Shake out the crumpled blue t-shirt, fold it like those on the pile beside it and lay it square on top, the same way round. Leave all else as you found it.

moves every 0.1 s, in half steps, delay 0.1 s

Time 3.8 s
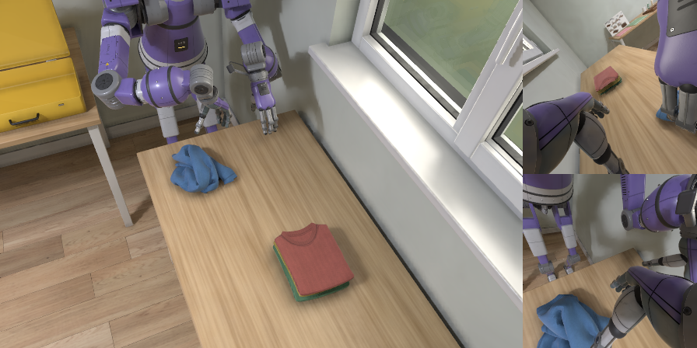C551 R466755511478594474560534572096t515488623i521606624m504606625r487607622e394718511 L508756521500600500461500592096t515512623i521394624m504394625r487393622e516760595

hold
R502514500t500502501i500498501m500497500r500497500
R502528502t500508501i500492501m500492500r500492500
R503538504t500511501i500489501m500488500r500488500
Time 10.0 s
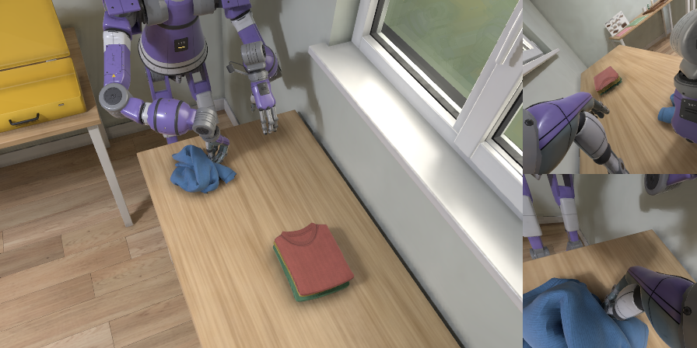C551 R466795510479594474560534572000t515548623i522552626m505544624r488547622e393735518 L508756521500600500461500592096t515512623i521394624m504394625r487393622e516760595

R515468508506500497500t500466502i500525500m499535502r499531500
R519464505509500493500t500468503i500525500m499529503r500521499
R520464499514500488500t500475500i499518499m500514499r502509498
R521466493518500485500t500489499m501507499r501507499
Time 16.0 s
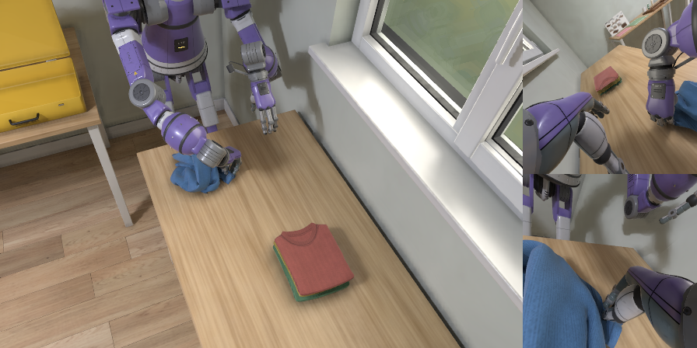C551 R480798499500600500552500585000t515537626i521552626m503551627r487547621e417733522 L508756522500600500461500592096t515512623i521394624m504394625r487393622e516760595

Rt503528490i498487494m501493496
Rt504535485i498483492m501492495
hold
hold
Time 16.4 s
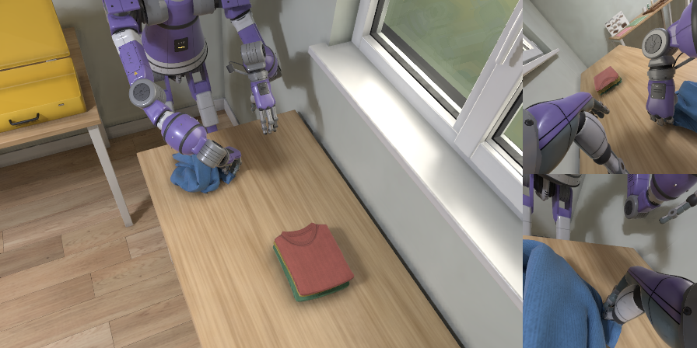C551 R480798499500600500552500585000t514539625i520552626m503550626r487547621e417733522 L508756521500600500461500592096t515512623i521394624m504394625r487393622e516760595

hold
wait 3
R501496504
R501486506
R501474506
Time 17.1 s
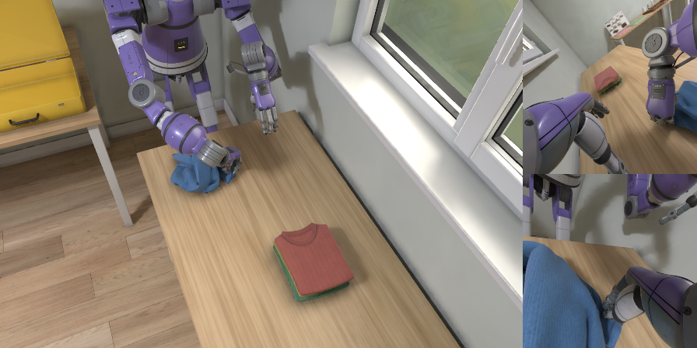C551 R480797500500600500552500585000t514541625i521552626m503550626r487547621e416733522 L508756521500600500461500592096t515512623i521394624m504394625r487393622e516760595

R499468506m502490495
R499464508
R501464508
R501464508
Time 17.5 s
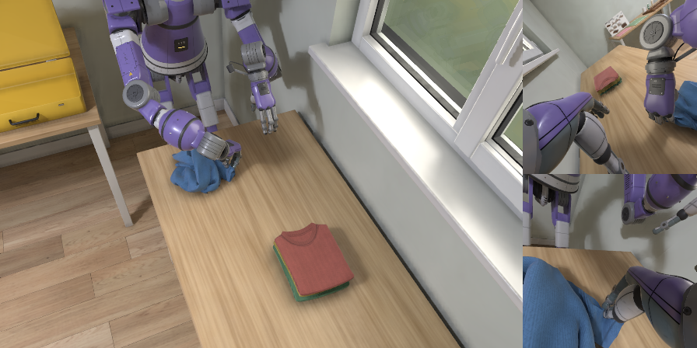C551 R480790501500600500552500585000t514541625i521552626m502550626r487547621e412733520 L508756521500600500461500592096t515512623i521394624m504394625r487393622e516760595

R501468508
R499472506
R499478506
R501488504
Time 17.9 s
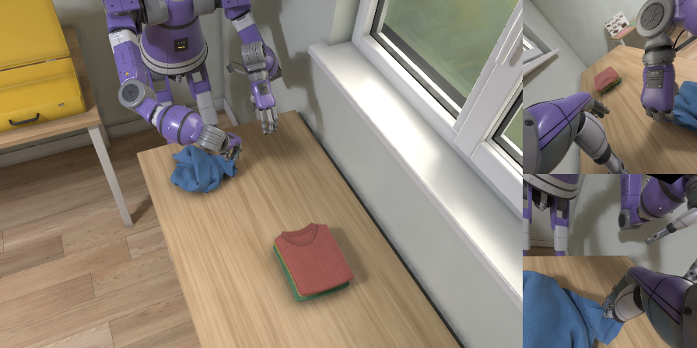C551 R480783503500600500552500585000t514541625i521552626m502550626r487547621e409732518 L508756521500600500461500592096t515512623i521394624m504394625r487393622e516760595

hold
hold
hold
hold
R496488499502506498500t506537480i497477489m503488493
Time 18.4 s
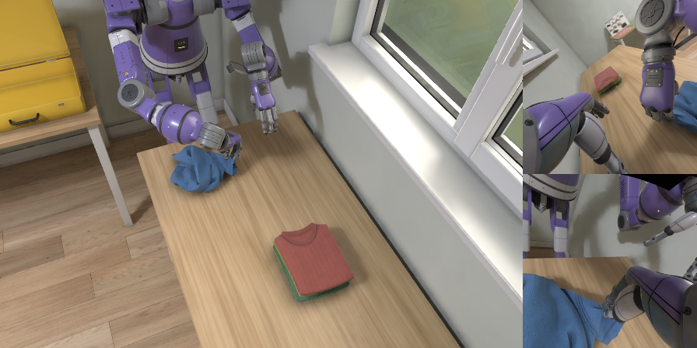C551 R480782503500600500552500585000t514541625i521552626m502550626r487547621e409731518 L508756521500600500461500592096t515512623i521394624m504394625r487393622e516760595

R492474499502512498500t506538479i497476488
R490468497502514498500t506539479
R490464497503516495500
R490460497505518495500e460494491
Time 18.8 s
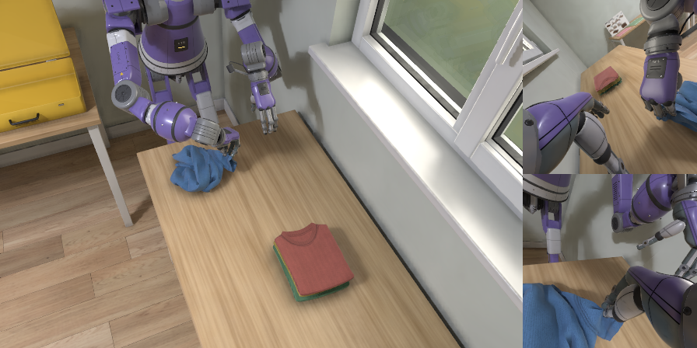C551 R479777503502600501559498581000t514542625i522551626m505550626r487547621e404731517 L508756521500600500461500592096t515512623i521394624m504394625r487393622e516760595

R488458498505520495500
R487454496503522495500t506538478
R485452496503522495500
R485448496505524493500
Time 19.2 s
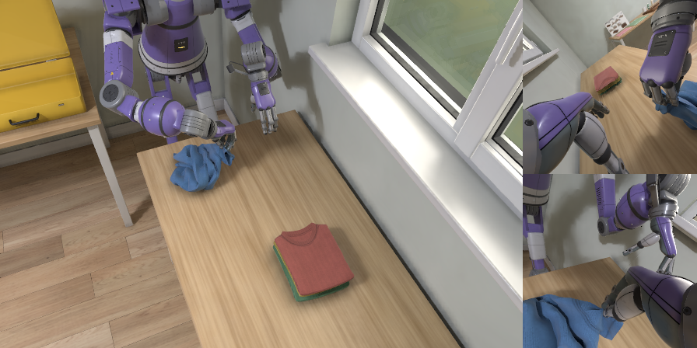C551 R476767502506600504571493570000t515543625i522551626m505551626r487547621e396730515 L508756521500600500461500592096t515512623i521394624m504394625r487393622e516760595

R485446496505526493500
R485442494505528493500
R487440496507528493500
R487438496507530493500
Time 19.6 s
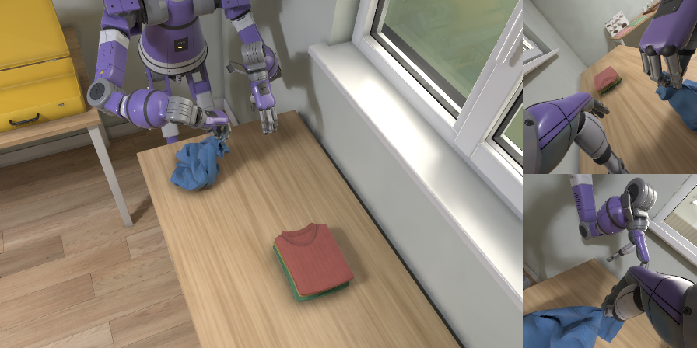C551 R473755501512599505583487554000t515543624i522551626m505551626r487547621e387729515 L508756521500600500461500592096t515512623i521394624m504394625r487393622e516760595

R485438494505530493500
R485436494505530491500e459478498
R487432494505532489500t505537479
R487432496500532488500
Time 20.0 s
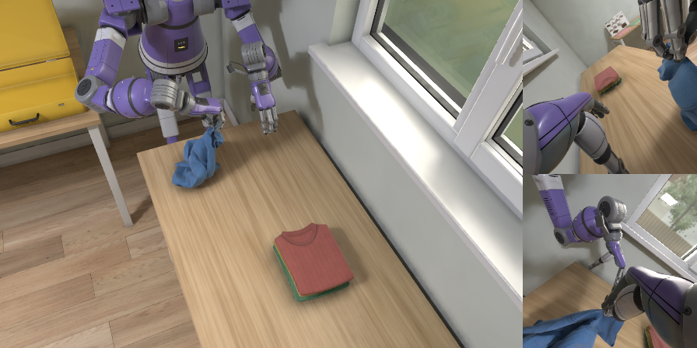C551 R470740500519598506592480533000t515543624i522551626m505551626r487547621e378726514 L508756521500600500461500592096t515512623i521394624m504394625r487393622e516760595

R488434498498530486500
R488430498496532486500
R488430498496532484500
R489430495496532484500
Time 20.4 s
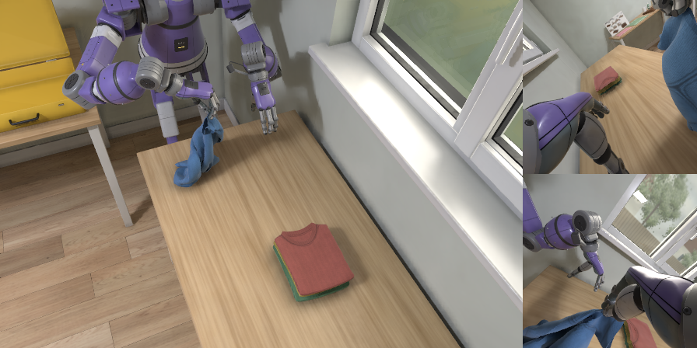C551 R468725499529596498595471510000t515544624i522551626m505551626r487547621e370722515 L508756521500600500461500592096t515512623i521394624m504394625r487393622e516760595

R489432493496532484500
R489434495496532484500
R491432495496532484500
R491434495496530486500
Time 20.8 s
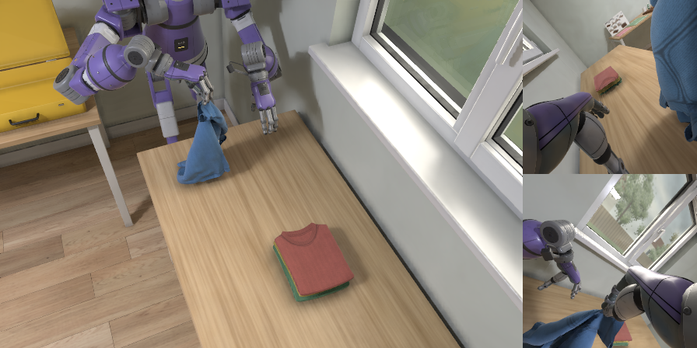C551 R466710498539591486591460489000t515544624i522551626m505551626r487547621e365718515 L508756521500600500461500592096t515512623i521394624m504394625r487393622e516760595

R491436495496530486500
R493436495496530486500m500486492
R495440495496528486500
R495440497496528486500
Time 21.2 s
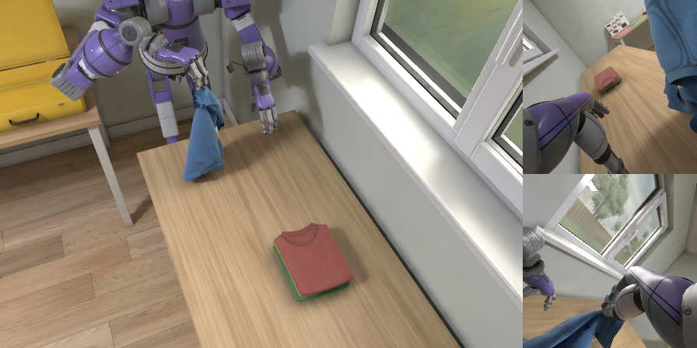C551 R464696496543586474581450470000t514544624i522551626m504551626r487547621e364712514 L508756521500600500461500592096t515512623i521394624m504394625r487393622e516760595

R495444497496528488500
R495446495494526489500
R497448494494524489500
R499452496496524488500
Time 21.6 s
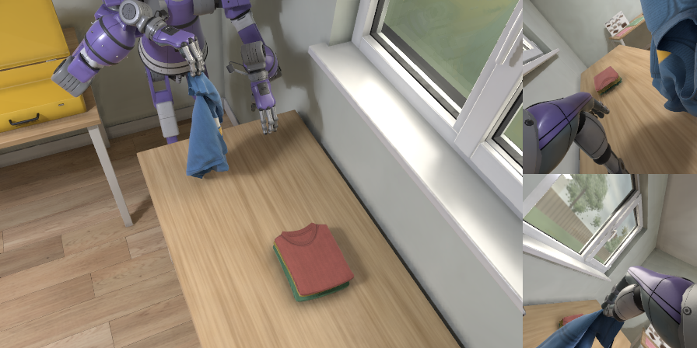C551 R463683495545581463569442457000t514544624i522551626m503551626r487547621e367707512 L508756521500600500461500592096t515512623i521394624m504394625r487393622e516760595

R499456496497524490500
R499458496497522490500
R499460496497520492500e519468493
R499464496497518492500
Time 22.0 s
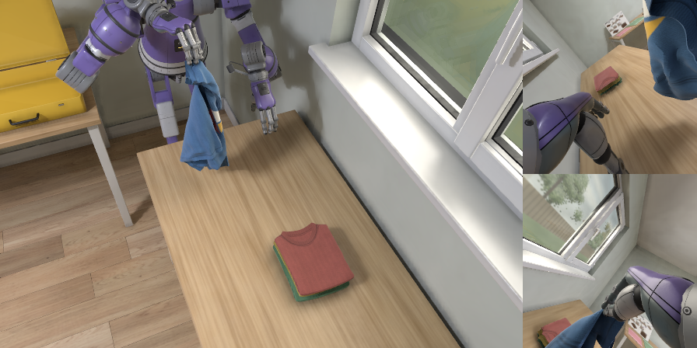C551 R463673493544577453556436447000t514544624i522551626m503551626r487547621e373702510 L508756521500600500461500592096t515512623i521394624m504394625r487393622e516760595

R499466496497516492500
R500470498497514492500
R500476498497512494500
R500486500499508496500
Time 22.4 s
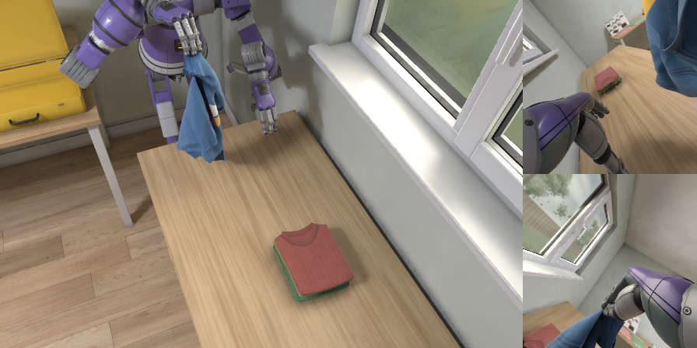C551 R463666492542573447546432443000t514544624i522551626m503551627r487547621e377696509 L508756521500600500461500592096t515512623i521394624m504394625r487393622e516760595

hold
hold
hold
hold
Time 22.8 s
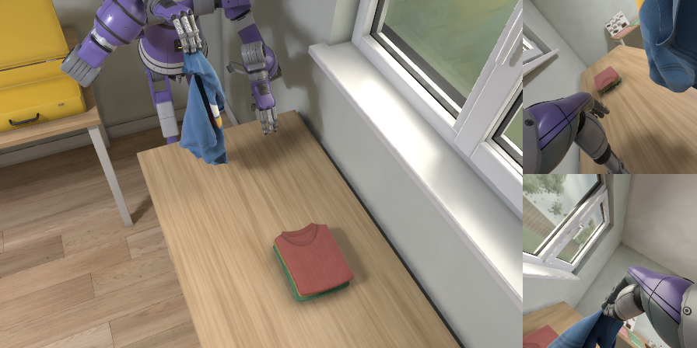C551 R463665492542573446544432442000t514544624i522551626m503551627r487547621e379695509 L508756521500600500461500592096t515512623i521394624m504394625r487393622e516760595

hold
hold
hold
hold
